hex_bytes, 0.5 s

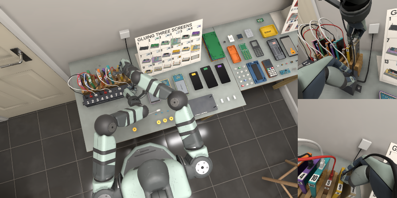R -151 1090 485, -45 89 -2, -1 2 100, 0, tips 9 31 104, 14 44 104, 6 38 52, -8 36 47. L -71 1142 378, 29 75 59, 90 0 -44, 4, tips 12 -28 105, 13 -51 106, 6 -38 53, -8 -36 47. Base. Camera 1253, 2 96 26, 100 -2 0

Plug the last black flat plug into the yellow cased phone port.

7F3802806800800800FFF81280980180280B80E800800800800800800800800800800800800FFF800800800800800800800800800800800800800800800
